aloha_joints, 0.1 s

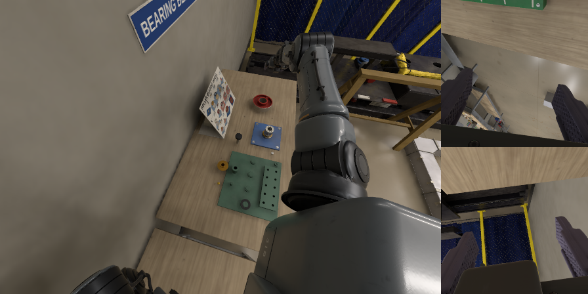R joints -54 110 -40 46 4 10 5, 246 -1020 1185, 19 -68 -71, 96 26 0, 94. L joints 118 19 -123 135 -70 42 11, 201 188 1219, -53 37 -76, -15 -93 -35, 94. Torso joints 629. Base. Head -66 60. Camera 187 -61 1745, 20 -45 -87, -91 -41 0
[2.054, 0.328, -2.139, 2.352, -1.214, 0.741, 0.194, 1.00, -0.942, 1.927, -0.704, 0.810, 0.074, 0.179, 0.093, 1.00, 0.629, 0.000, 0.000, 0.000, -1.151, 1.052]

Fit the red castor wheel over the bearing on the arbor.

[2.063, 0.332, -2.133, 2.355, -1.217, 0.751, 0.194, 1.00, -0.922, 1.932, -0.722, 0.817, 0.073, 0.181, 0.092, 1.00, 0.602, 0.000, 0.000, 0.000, -1.149, 1.051]
